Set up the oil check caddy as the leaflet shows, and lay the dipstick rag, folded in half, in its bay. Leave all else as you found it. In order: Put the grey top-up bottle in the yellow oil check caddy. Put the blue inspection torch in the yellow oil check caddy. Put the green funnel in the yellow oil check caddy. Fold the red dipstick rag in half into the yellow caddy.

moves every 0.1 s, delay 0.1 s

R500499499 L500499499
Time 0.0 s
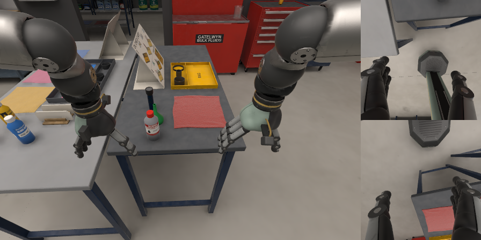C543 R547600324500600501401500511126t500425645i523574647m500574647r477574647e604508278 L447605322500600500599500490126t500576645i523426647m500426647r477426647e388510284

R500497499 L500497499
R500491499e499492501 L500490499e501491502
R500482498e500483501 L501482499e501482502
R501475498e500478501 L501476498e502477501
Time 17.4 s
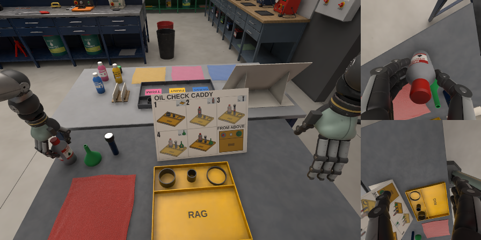C543 R588600319500600500489500401126t500425645i523574647m500574647r477574647e623510255 L375649359500600500547500588055t500536646i523469647m500464647r477469647e373550289

Lt500490498i500502499m500506499r500502499
Lt500488498i500506499m500509499r500506499
Lm500510499
Li500504500m500511499r500504500
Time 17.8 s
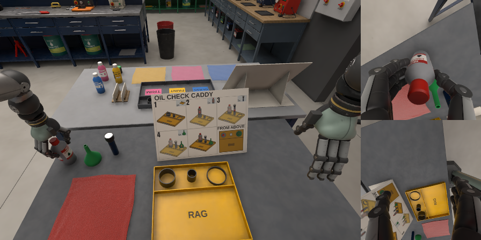C543 R588600319500600500489500401126t500425645i523574647m500574647r477574647e623510255 L375649359500600500547500588053t500534645i523470646m500464647r477470646e373550289

Li500504500m500513498r500503500
hold
Lt500489498
L501493499
L501481499
L504468498
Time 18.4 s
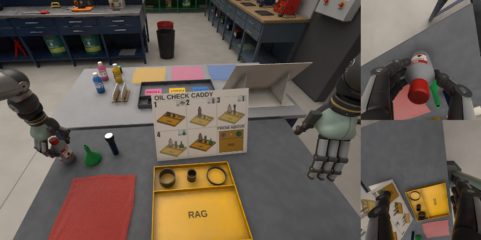C543 R588600319500600499489499401126t500425645i523574647m500574647r477574647e624510255 L375647359500600500547500588052t500534645i523471646m500464647r477471646e373550289

L510457494
L523462488
L538478482e495491490
L547492477e497495494
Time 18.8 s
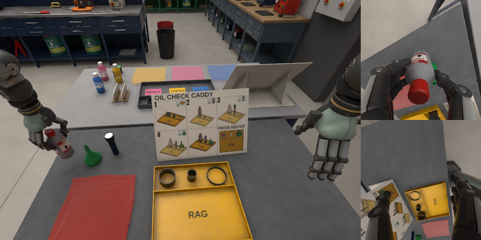C543 R588599319500600500489500401126t500425645i523574647m500574647r477574647e624510255 L384632354500600500547500588052t500534645i523471646m500464647r477471646e370544283

L550498476e498497496
L551499476
L551498476
L550498475
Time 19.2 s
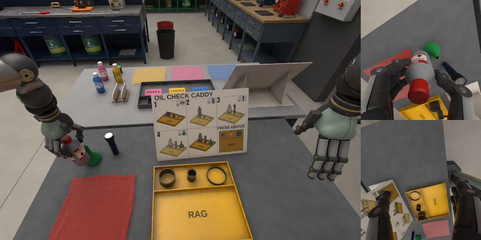C543 R588599319500600499489499401126t500425645i523574647m500574647r477574647e623510255 L402632345500600500547500588052t500534645i523471646m500464647r477471646e369543282

L550498475
L550499475e511494514
L551499475e516485517
L550498476e521482520
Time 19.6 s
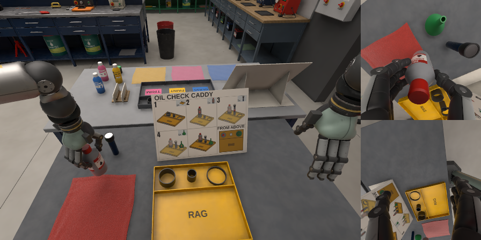C543 R588600319500600499489499401126t500425645i523574647m500574647r477574647e623510255 L424632335499600500547500588052t500534645i523471646m500464647r477471646e372542285

L549498476
L550498475
L550498475
L550499475
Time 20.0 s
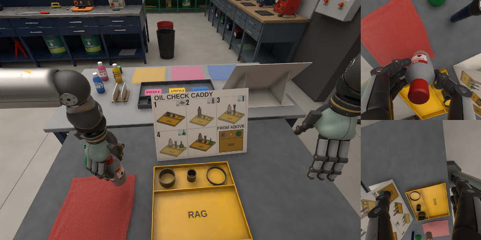C543 R588600319500600499489499401126t500425645i523574647m500574647r477574647e623510255 L445632325499600501547500588052t500534645i523471646m500464647r477471646e380537294

L549499476e537491527
L550498477e542491527
L551498481e546492526
L548498495499500499500
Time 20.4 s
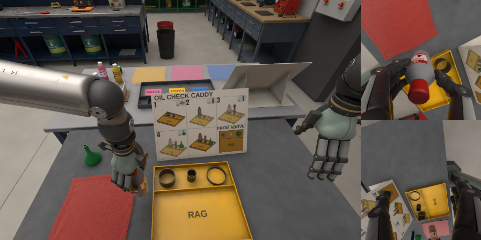C543 R588600319500600499489499401126t500425645i523574647m500574647r477574647e623510255 L466632315499600501547500588052t500534645i523471646m500464647r477471646e396533306

L541498517
L532499535
L521499544
L512502539
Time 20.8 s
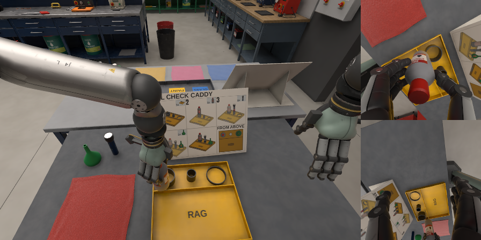C543 R588599319500600500489500401126t500425645i523574647m500574647r477574647e623510255 L483632324500600500547501588052t500534645i523471646m500464647r477471646e413532314

L506507525
L502508512
hold
L499499500
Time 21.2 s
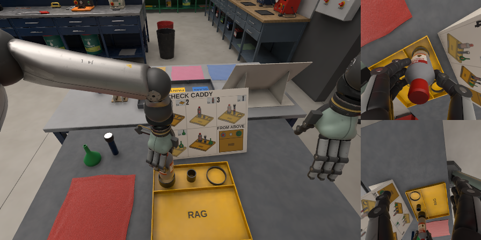C543 R588599319500600500489500401126t500425645i523574647m500574647r477574647e623510255 L486635334500600499547501588052t500534645i523471646m500464647r477471646e419534316

hold
L499499499
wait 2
L498499499
hold
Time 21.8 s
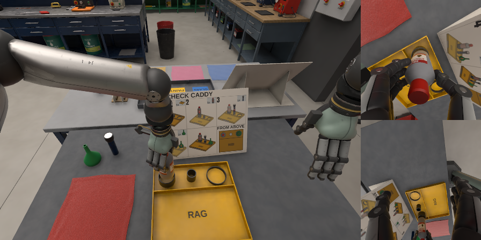C543 R588599319500600499489499401126t500425645i523574647m500574647r477574647e623510255 L486635334500600500547500588052t500534645i523471646m500464647r477471646e419535317

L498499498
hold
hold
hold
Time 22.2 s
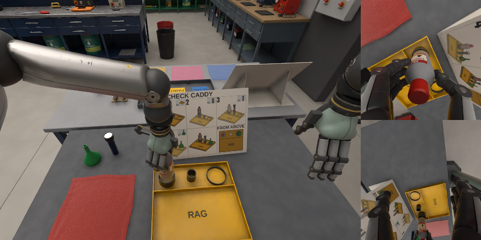C543 R588599319500600500489499401126t500425645i523574647m500574647r477574647e623510255 L485635334500600500547500588052t500534645i523471646m500464647r477471646e419535317

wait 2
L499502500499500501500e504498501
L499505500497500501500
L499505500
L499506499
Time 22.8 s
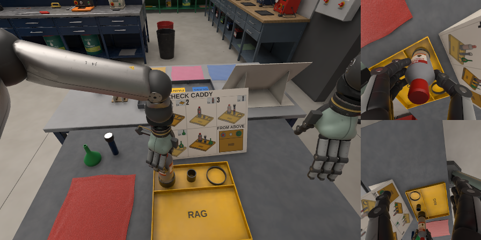C543 R588599319500600500489500401126t500425645i523574647m500574647r477574647e623510255 L485637334499600497547503588052t500534645i523471646m500464647r477471646e420535317

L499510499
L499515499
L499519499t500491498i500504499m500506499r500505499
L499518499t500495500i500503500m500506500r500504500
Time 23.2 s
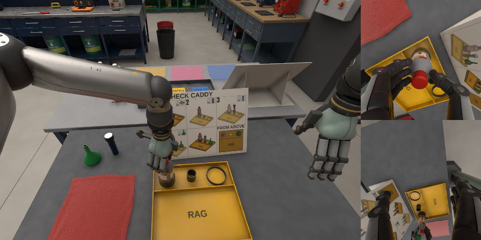C543 R588599319500600500489500401126t500425645i523574647m500574647r477574647e623510255 L486641335499600497547503588041t500527644i523474646m500469646r477473646e421538318

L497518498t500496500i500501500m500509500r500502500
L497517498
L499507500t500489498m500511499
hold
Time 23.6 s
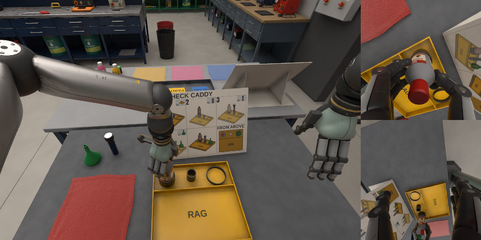C543 R588600319500600499489499401126t500425645i523574647m500574647r477574647e623510255 L485647334499600497547503588052t500534645i523473646m500464647r477472646e422542319

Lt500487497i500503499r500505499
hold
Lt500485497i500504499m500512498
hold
